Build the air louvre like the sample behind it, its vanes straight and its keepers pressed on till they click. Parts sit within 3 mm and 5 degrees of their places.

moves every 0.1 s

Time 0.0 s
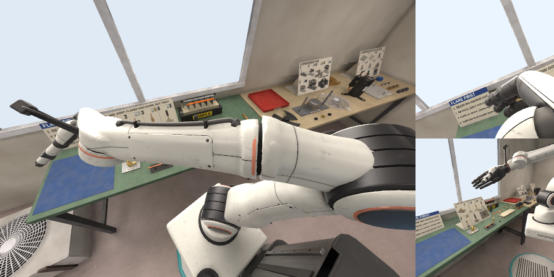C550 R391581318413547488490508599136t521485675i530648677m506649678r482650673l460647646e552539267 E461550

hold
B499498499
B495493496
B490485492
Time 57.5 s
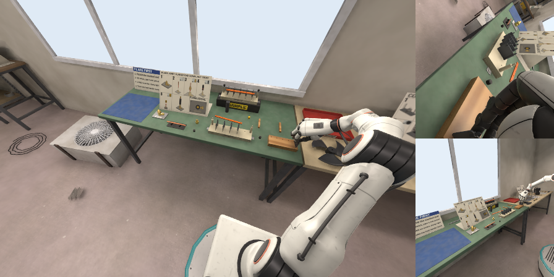C548 R642660388511593534405500530000t521557676i534575678m509576678r486557591l470556581e598565292 E520548

R499497500t502514495i498492497r500500496l501501496
R497488500m499493497r500500496l501501497
R493479501t501514496r500501496l501501497
R483476504r500501496l500501497
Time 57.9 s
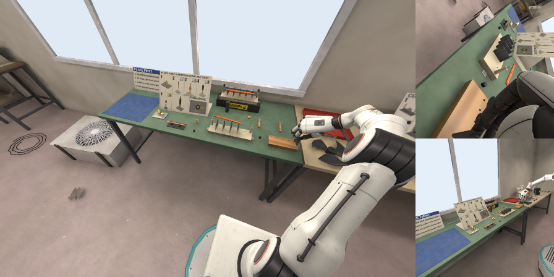C548 R640654389511593535405500530000t521556676i534575678m509576678r486558586l470558577e597563292 E520548

R473480508500500501500
R466480510r499501496l500501497
R463480510500500501500
R461479511501500501500r499501497l500501497
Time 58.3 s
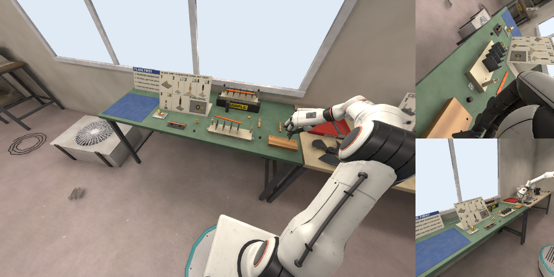C548 R626646393510593535405499530000t521557676i534575678m508576678r486559581l470559574e589556291 E520548

R459479512501501502500
R456478512r500502498
R455478512500500502500
R454478513501500502500
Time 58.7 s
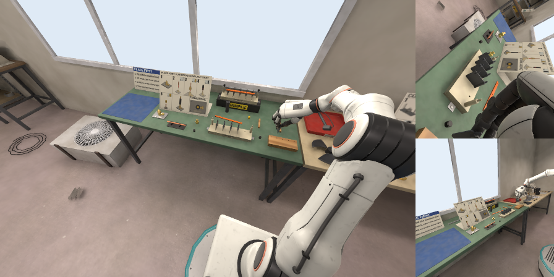C548 R607637399508593535405497532000t521557676i534575678m508576678r486560579l469559572e580550289 E520548

R453479514501500502500
R451481514501500502500
R450485514501500502500
R451492514501500502500
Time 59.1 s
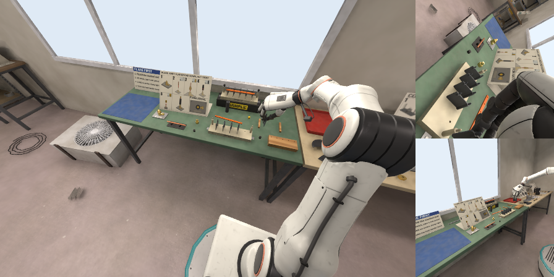C548 R588630405507593535405495532000t521557676i534575678m508576678r486560579l469559572e571545288 E520548

R453500513501500502500
R458515512501500502500
R465526510501500502500
R476537506
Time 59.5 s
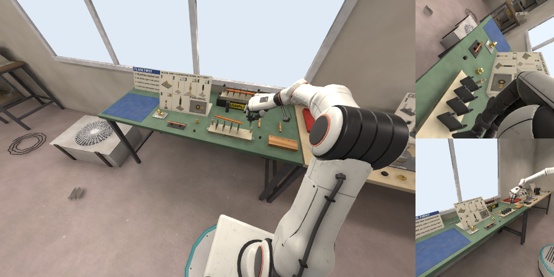C548 R570636411505593535406493532000t521557676i534575678m508576678r486560579l469559572e565545290 E520548

R487541503
R495538501
R499530499
R501516498
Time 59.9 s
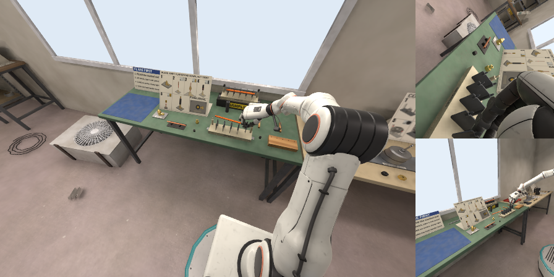C548 R566653412505593535406492532000t521557676i534575678m508576678r486560579l469559572e565549295 E520548

hold
R501499499
hold
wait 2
R501499499
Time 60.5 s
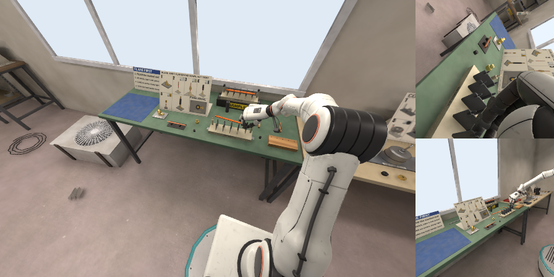C548 R566653412504593536406492532000t521557676i534575678m508576678r486560579l469559572e566549295 E520548

R502499498
hold
hold
hold
R498502500501502499500
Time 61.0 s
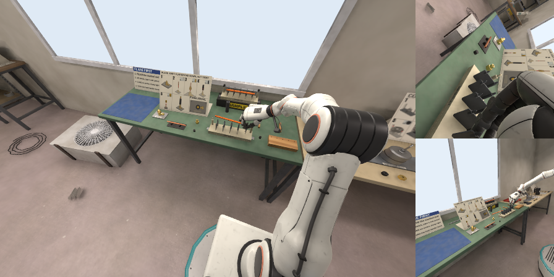C548 R567653412504593536406492532000t521557676i534575678m508576678r486560579l469559572e566549295 E520548

R497505500501502497500
R497506499500501497500t500514495i499494498m500492496r499501500
R499506499
R500507499
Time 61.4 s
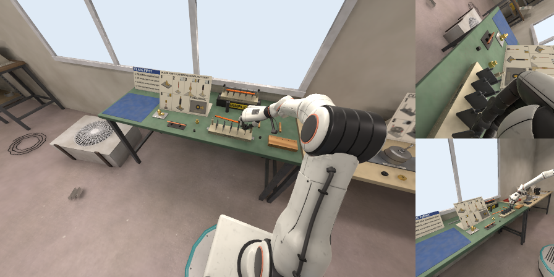C548 R566656412508593536406495534000t521557676i534575678m509576678r485561579l469559572e565549295 E520548

R501507499
R501507499
R500506499
R500504499
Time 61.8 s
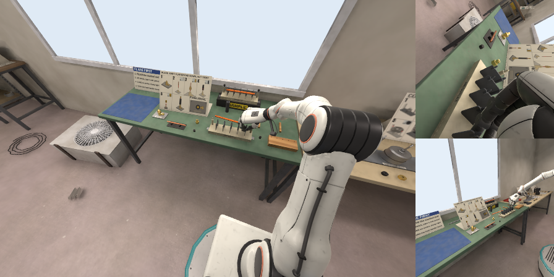C548 R566659413508593536406495534000t521557676i534575678m509576678r485561580l469559572e565550296 E520548

hold
hold
hold
Rt500507498i499497499m499496498
Rt501500500i500499500m500499500
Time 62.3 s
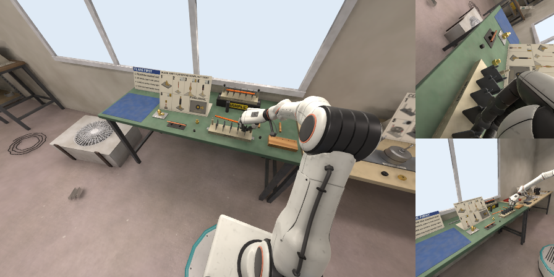C548 R566660412508593536406495534000t521556676i534575678m509576678r485561580l469559572e565550296 E520548

Rt500499500i500501500m500501500
Rt500499500i500502500m500502500
Rt500499500i500503500m500502500
Rt500498500i500503500m500503500
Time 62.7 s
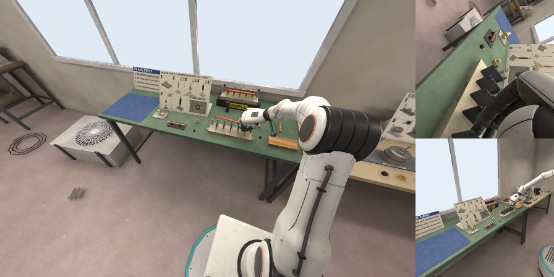C548 R566660413508593536406495534003t521554677i534578678m509579678r485561580l469559572e565550296 E520548

Rt500494500i500507500m500506500r500497504l501498504
Rt500495500r501495505l500498505
Rt500497500m500503500r500498508l501498508
Ri500501500r500500505l501499506
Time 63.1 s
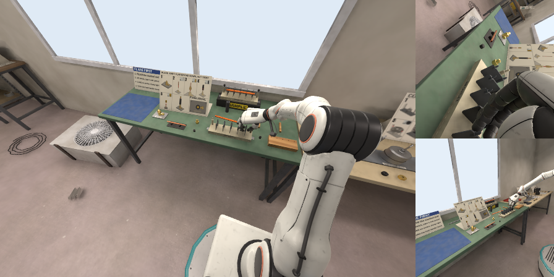C548 R566660413508593536406495534014t521549677i534584678m509584678r486557587l469557579e565550296 E520548

R500491499500501500500r500499504l500500504
R500476499500501501500r500500503l500500502
R497463500499505502500r500500503l500500502
R495459503497511504500r500500503
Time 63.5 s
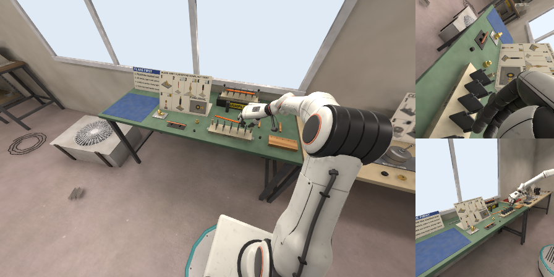C548 R565649413508594535408493539014t521549677i534584678m509584678r486557591l469556583e564547293 E520548

R492464505496515506500r500500503l501499502
R492471505496516507500
R491477505496516507500
R492480505496517507500
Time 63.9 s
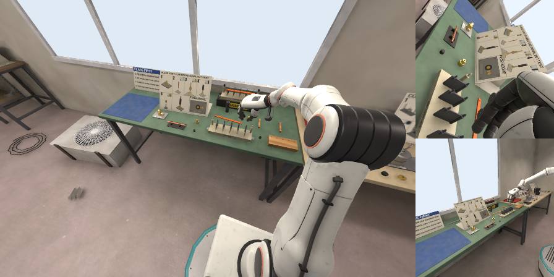C548 R562638415506596527420488558014t521549677i534584678m509584678r486557594l470555584e561544289 E520548

R493483504496517507500
R493484504497517507500
R493486504497517507500
R493487503496516506500
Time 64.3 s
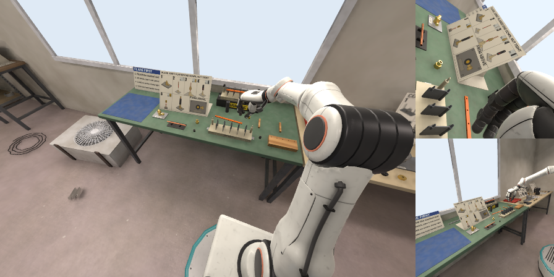C548 R558632417501598519442485580014t521549677i534584678m509584678r486557594l470555584e558542286 E520548

R494488503496516506500
R494488504497517507500
R495489504497517507500
R495489503496517506500
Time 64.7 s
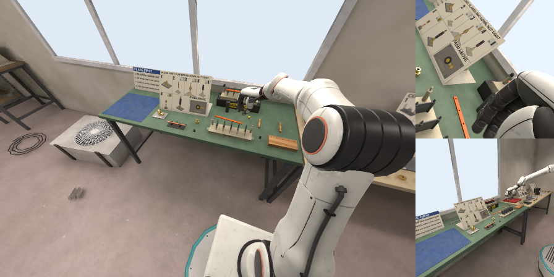C548 R555627419495599513465486593014t521549677i534584678m509584678r486557594l470555584e556540284 E520548

R494489503496517506500
R494489503496516507500
R495490503496516507500
R495491503496517506500
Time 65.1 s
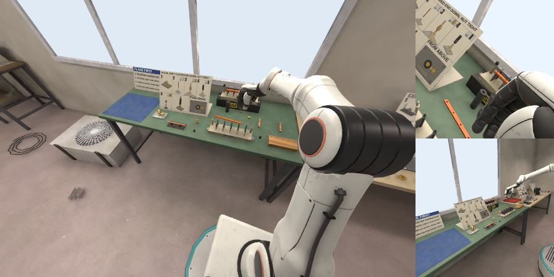C548 R552623420487599509491490599014t521549677i534584678m509584678r486557594l470555584e554540283 E520548

R495492503496517506500
R495491503496517506500
R495491503496516506500
R495491502496516507500
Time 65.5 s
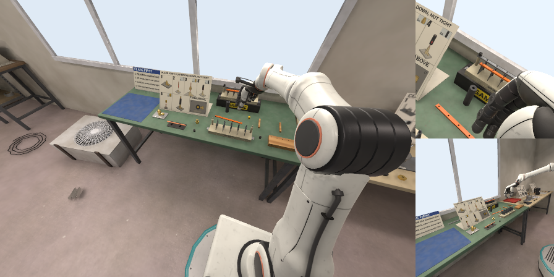C548 R550620422480598507514496599014t521549677i534584678m509584678r486557594l470555584e552539283 E520548

R494492502496517507500
R494492503496517506500
R495492502495517506500
R495492503495517507500
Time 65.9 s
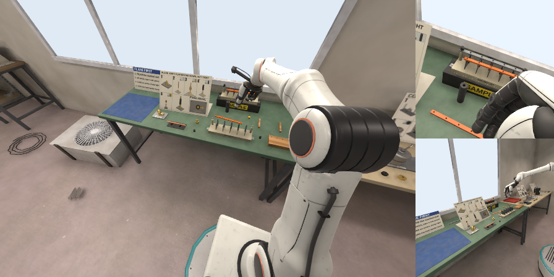C548 R547617423471596507539505592014t521549677i534584678m509584678r486557594l470555584e551540284 E520548

R494492503496516507500
R494492502496516506500
R494492502495517506500
R494492502495517507500
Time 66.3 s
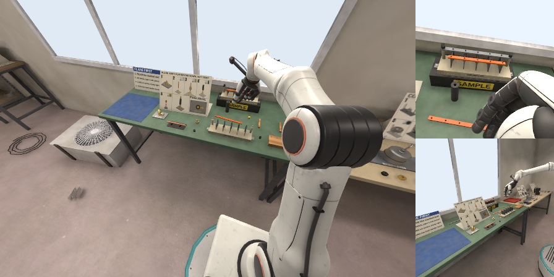C548 R544614425464593509560516579014t521549677i534584678m509584678r486557594l470555584e549541287 E520548

R494492503496516507500
R493491503496516507500
R492492503495516506500
R493492502495516506500
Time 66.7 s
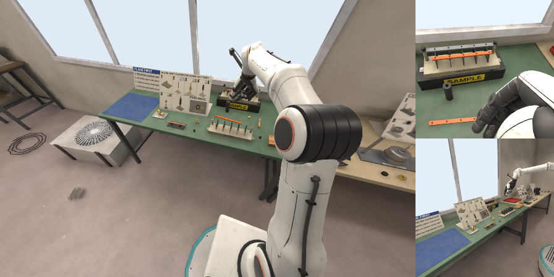C548 R540610428456589514577529557014t521549677i534584678m509584678r486557594l470555584e547544291 E520548

R493492502496514506500
R495493501497510505500
R497496501498506503500
R499498500
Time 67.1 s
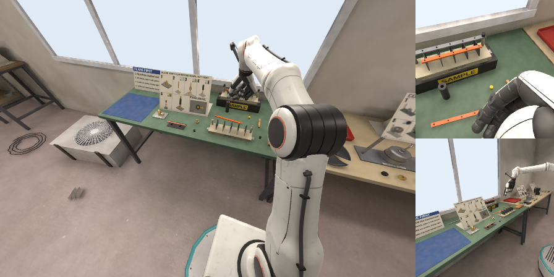C548 R538608429453587517582535545014t521549677i534584678m509584678r486557594l470555584e546546294 E520548

hold
hold
R501498498500500500500
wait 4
R501496499e500497501
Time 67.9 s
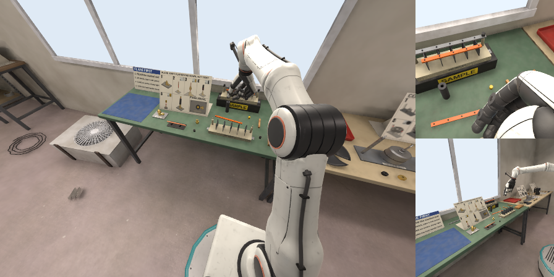C548 R538608429453587517582535545014t521549677i534584678m509584678r486557594l470555584e546546294 E520548

R501490499e500491501
R501483499e500484500
R500477498e500480500
R500472498e500479501
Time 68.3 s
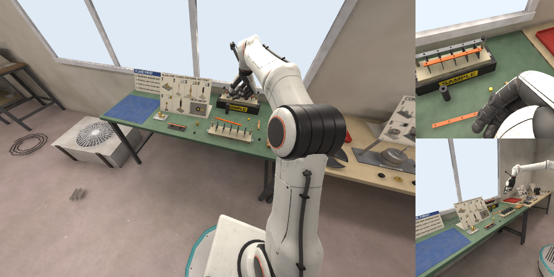C548 R538608429453587517582535545014t521549677i534584678m509584678r486557594l470555584e546546294 E520548

R501473499e500480501
R501478499e500480501
R501478499e500480501
R500478498e500479500
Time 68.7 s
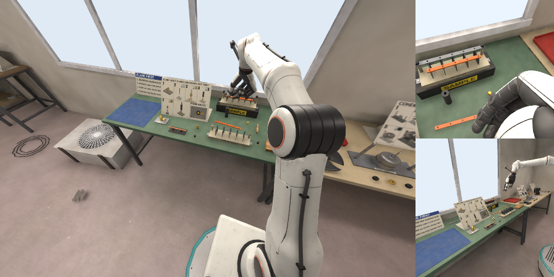C548 R538606429453587517582535545014t521549677i534584678m509584678r486557594l470555584e546546295 E520548

R501477498e500479500
R501478499e500479500
R501479499e500480501
R500479499e500480500
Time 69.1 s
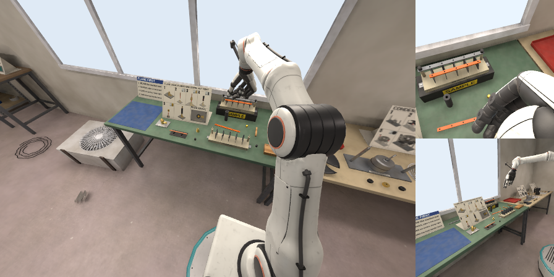C548 R538606429453587517582535545014t521549677i534584678m509584678r486557594l470555584e546546295 E520548

R500478498e500479500
R501478498e500479500
R501479498e500479500
R501483499e500479500
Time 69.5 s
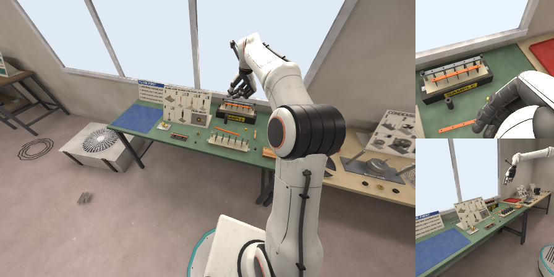C548 R538607429453587517582535545014t521549677i534584678m509584678r486557594l470555584e546546294 E520548

R501489499e500484500
hold
R501499498
hold
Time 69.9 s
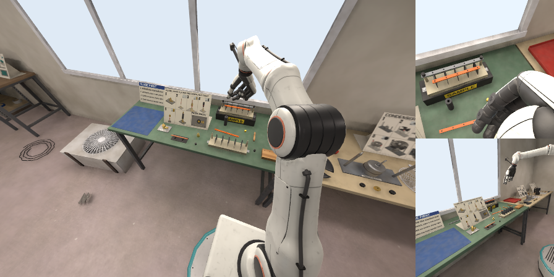C548 R538609429453587517582535545014t521549677i534584678m509584678r486557594l470555584e546546294 E520548

hold
hold
B501501500
B506506501
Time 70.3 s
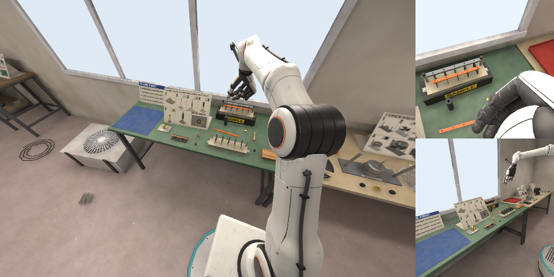C548 R538608429453587517582535545014t521549677i534584678m509584678r486557594l470555584e546546295 E520548

B514513502
B523522503
B531529504
B538536505
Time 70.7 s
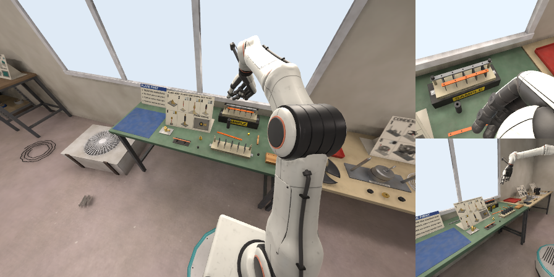C548 R538608429453587518582535545014t521549677i534584678m509584678r486557594l470555584e546546295 E520548

B543540506
B546543506
B547545507
B546544507
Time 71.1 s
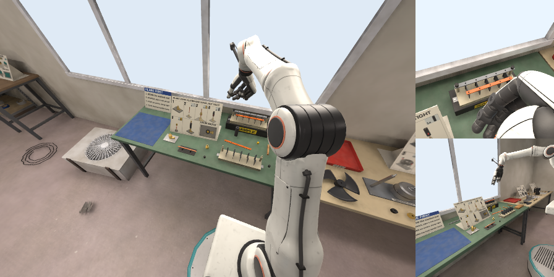C548 R538608429453587517582535545014t521549677i534584678m509584678r486557594l470555584e544546298 E520548

B543542506
B540538505
B534532505
B528526504
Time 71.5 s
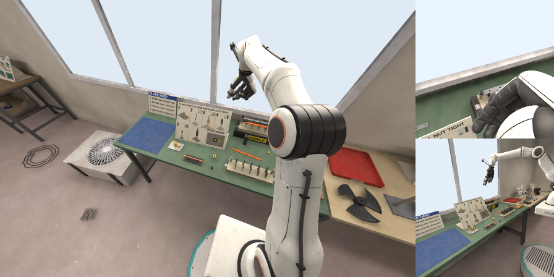C548 R538608428453587517582535545014t521549677i534584678m509584678r486557594l470555584e545546296 E520548

B520519503
B510510501
hold
hold
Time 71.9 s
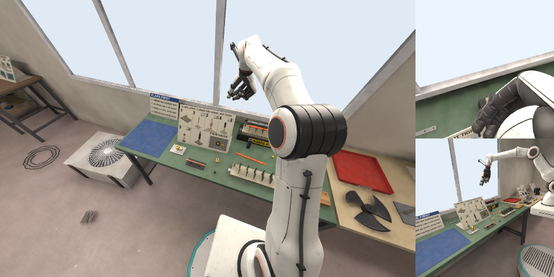C548 R538608428453587517582535545014t521549677i534584678m509584678r486557594l470555584e546546294 E520548

hold
hold
hold
hold
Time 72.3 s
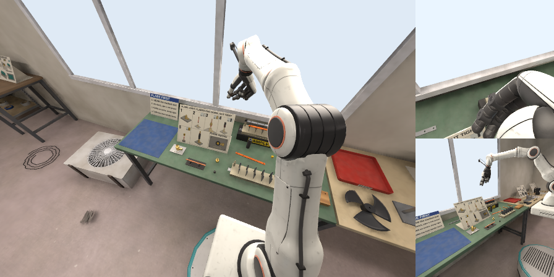C548 R538608429453587517582535545014t521549677i534584678m509584678r486557594l470555584e546546294 E520548

hold
B500502500
B500506500
B500513500
B500521500
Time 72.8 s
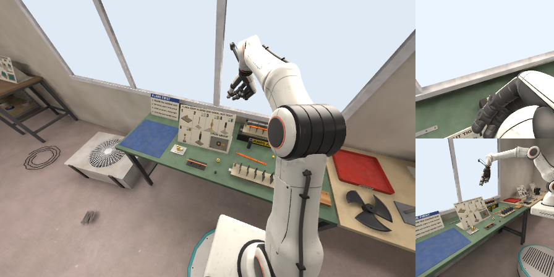C548 R538608429453587517582536545014t521549677i534584678m509584678r486557594l470555584e545546295 E520548

B500529500
B500535500
B499541500
B499546500
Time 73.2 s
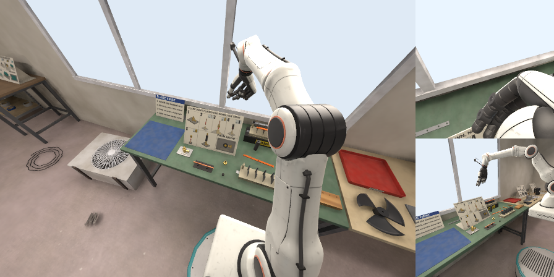C548 R538608429453587517582536545014t521549677i534584678m509584678r486557594l470555584e546546294 E520548

B500552500
B500558500
B499562500
B499565500
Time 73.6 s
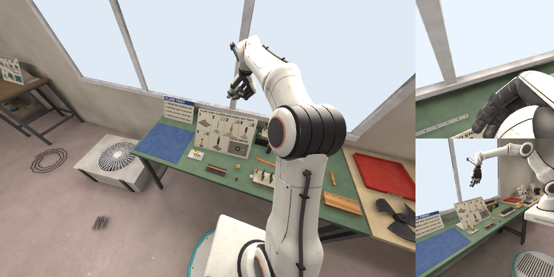C548 R538608429453587517582535545014t521549677i534584678m509584678r486557594l470555584e543546295 E520548

B500568500
B500570500
B499571500
B499572500
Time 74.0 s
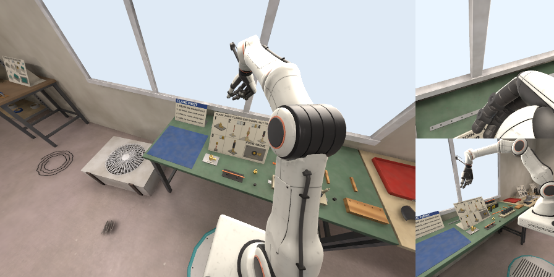C548 R538608429453587517582535545014t521549677i534584678m509584678r486557594l470555584e546546294 E520548

B499573500
B500573500
B500571500
B500568500
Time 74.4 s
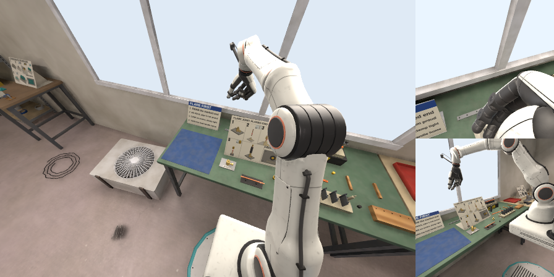C548 R538608429453587517582535545014t521549677i534584678m509584678r486557594l470555584e546546294 E520548

B499565500
B499562500
B499558500
B500554500
